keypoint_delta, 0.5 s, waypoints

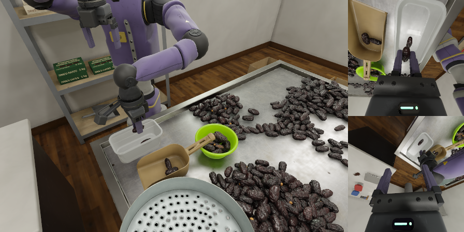R -198 194 523, 0 100 0, 98 0 -21, 68. L -131 423 428, -1 100 -1, -58 0 82, 16. Camera 536, -3 66 75, 100 4 0

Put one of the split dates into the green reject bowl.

R501500500499500500499500500 L697497515499500493504500509
